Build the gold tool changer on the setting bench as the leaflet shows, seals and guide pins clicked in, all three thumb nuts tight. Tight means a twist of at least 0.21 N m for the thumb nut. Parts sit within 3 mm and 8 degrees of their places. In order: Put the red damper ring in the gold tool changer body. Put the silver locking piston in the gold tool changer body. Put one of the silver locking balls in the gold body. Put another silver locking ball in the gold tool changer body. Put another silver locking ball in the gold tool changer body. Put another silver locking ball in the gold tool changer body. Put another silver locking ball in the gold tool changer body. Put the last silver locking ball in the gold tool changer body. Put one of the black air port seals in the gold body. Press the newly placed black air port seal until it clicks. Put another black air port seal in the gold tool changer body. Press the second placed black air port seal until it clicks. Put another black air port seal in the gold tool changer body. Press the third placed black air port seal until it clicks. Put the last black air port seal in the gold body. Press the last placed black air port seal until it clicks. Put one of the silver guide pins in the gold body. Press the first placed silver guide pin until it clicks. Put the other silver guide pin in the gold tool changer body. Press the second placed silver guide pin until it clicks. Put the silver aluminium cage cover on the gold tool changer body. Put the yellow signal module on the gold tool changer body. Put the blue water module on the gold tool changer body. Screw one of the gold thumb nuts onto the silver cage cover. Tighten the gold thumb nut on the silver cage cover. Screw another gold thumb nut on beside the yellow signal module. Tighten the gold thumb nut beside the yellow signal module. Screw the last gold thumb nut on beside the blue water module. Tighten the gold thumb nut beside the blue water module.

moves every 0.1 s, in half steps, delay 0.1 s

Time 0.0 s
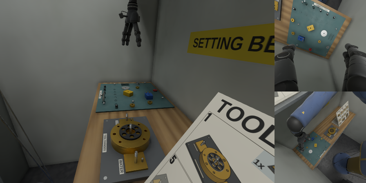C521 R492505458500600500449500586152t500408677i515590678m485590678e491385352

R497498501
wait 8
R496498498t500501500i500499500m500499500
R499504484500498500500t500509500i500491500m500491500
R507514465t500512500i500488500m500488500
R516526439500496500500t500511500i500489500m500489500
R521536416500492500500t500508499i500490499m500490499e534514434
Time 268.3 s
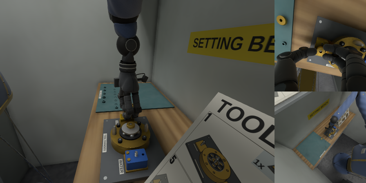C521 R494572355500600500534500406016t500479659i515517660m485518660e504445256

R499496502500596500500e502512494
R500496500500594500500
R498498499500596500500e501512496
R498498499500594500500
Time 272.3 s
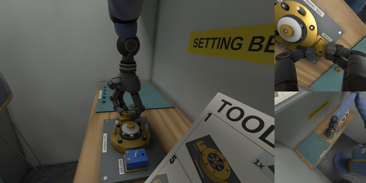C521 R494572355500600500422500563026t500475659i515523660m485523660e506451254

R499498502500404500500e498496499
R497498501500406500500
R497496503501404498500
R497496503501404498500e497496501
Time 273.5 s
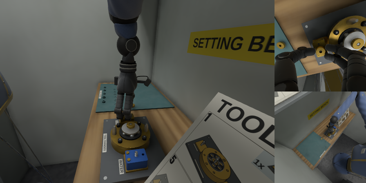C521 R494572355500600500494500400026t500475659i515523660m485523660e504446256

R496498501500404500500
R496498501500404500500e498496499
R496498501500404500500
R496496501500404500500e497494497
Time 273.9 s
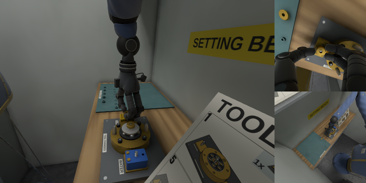C521 R494572355500600500561500421026t500475659i515523660m485523660e504444257

R496498499500404500500t500505500i500495500m500495500
R498496499500406500500e497494497
R498496499500408500500t500505500m500495500
R497496501500436500500t500499499i500495500m500498499
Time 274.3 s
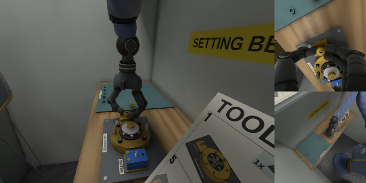C521 R493572355500600500598500482020t500478659i515520660m485520660e503442257

R498498499500476500500t500498499i500495500m500500499
Ri500499500
Rt500502499m500498499
R496498501500504500500t500505498i500499499m500497499
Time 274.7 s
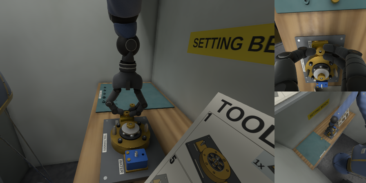C521 R494572355500600500599500510019t500476659i515517660m485519660e503442257

R496498501500532500500e500504494
R497498501500570500500t500504499m500497499
R497498501500592500500i500498499m500496499e502510494
R497498501500598500500
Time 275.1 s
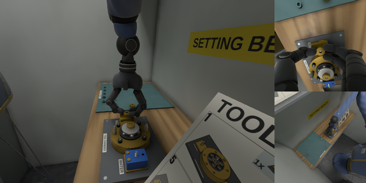C521 R494572355500600500599500485017t500478658i515517660m485519660e503442257

R497498501501596498500t500504498i500497498m500495498
R497498501501594498500e504514495
R497498501500596500500
R497498503500596500500t500504499e504514495
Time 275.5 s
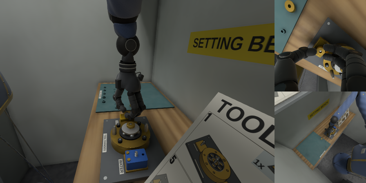C521 R494572355501600500563500423017t500479658i515517660m485518660e504444256

R497498501500596500500i500496498e502510494
R497498501500596500500
R497498501500596500500e503514492
R497498501501598498500
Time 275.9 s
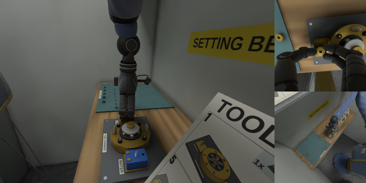C521 R494572355500600500496500400017t500479658i515518660m485519660e504446256

R497498501501596498500e502514494
R497498501500596500500
R497498501500594500500e503510492
R497498501500594500500
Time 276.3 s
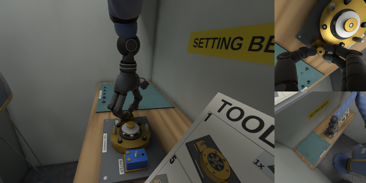C521 R494572355500600500430500429017t500479658i515518660m485519660e505448255

R497498501500596500500e501512496
R497498501501596498500
R497498501501596498500e500508494
R497498501500594500500
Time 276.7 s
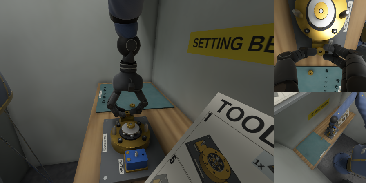C521 R494572355500600500400500494017t500479658i515517660m485518660e505450254

R497498501500596500500
R497498501500594500500e502512494
R497498501500594500500
R497498501500596500500e501510496
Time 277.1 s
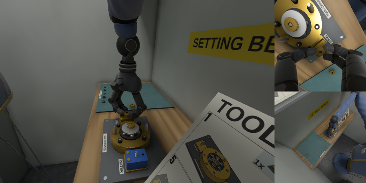C521 R494572355500600500421500561017t500479658i515517660m485519660e506451254

R497498501500596500500
R497498501500596500500e502512494
R497498501500596500500
R497498501500596500500e500510494
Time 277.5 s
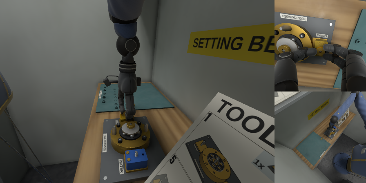C521 R494572355500600500482500598017t500479658i515517660m485518660e506453253

R497498501500594500500
R497498501500596500500t500503499i500497498e501510496
R497498501500596500500t500501499i500499499m500498499
R497498501500596500500t500499500i500501500m500501500e502510494
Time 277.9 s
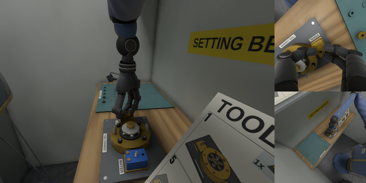C521 R494572355500600500552500586017t500479658i515517660m485518660e506454253

R497498501500570500500t500498500i500502500m500502500
R497498501501532498500t500497500i500504500m500504500
Rt500497500i500504500m500504500
hold
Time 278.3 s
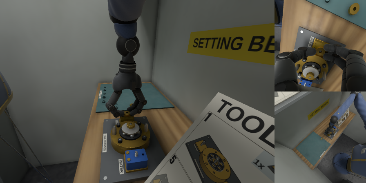C521 R494572355500600500587500550021t500476658i515519660m485520660e507455253

Ri500503500
R497496501500474500500
R498496499500436500500e496496494
R498496499500412500500t500501500
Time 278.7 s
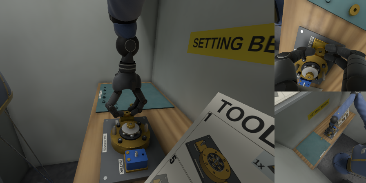C521 R494572355501600500583500556026t500474658i515523660m485523660e507456253

R498496499500404500500
R498498499498404499500e499498497
R498500499498404499500
R497498501500404500500e497496501
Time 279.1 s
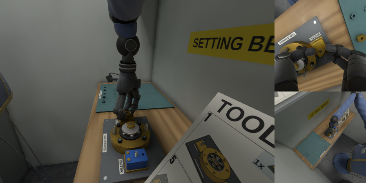C521 R494572355500600500528500596026t500475658i515523660m485523660e506454253

R497496501500404500500
R497496501500404500500e498498499
R497498501500406500500
R499496502500404500500e498496499
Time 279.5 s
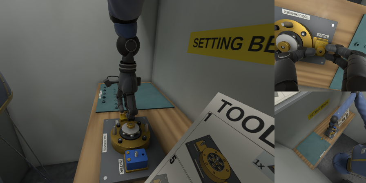C521 R494572355500600500456500590026t500475658i515523660m485523660e506453253

R499498502498404499500
R499498502501406498500e497496503
R497498501501406498500
R497496501500406500500e497496497
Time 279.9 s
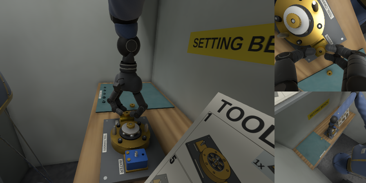C521 R494572355500600500407500538026t500475658i515523660m485523660e506451254

R497496503500404500500
R499496504500404500500e498496499
R497496501500404500500
R497498501501404498500e497496501
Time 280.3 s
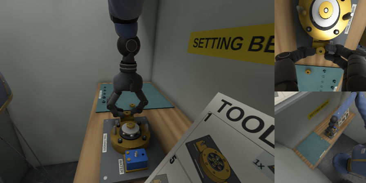C521 R494572355500600500406500467026t500475658i515523660m485523660e505449254

R497498501501404498500
R497496501500406500500e497494501
R496498501498406499500
R495498502500404500500
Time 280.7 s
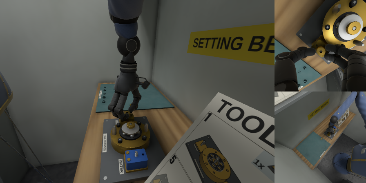C521 R494572355500600500452500413026t500475658i515523660m485523660e505447255

R495498502500404500500e498494495
R497496501500406500500
R496496501500404500500
R496498501500404500500e497496497
